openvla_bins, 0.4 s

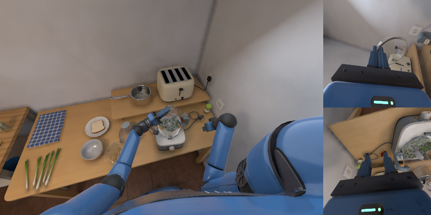R 292 132 811, -8 31 95, -97 19 -15, 36. L 37 14 773, 83 -56 5, 26 46 84, 5. Base. Camera 981, 0 -61 -79

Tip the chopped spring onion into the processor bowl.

128 128 128 128 128 128 98 121 123 121 122 117 137 14 128 128 128
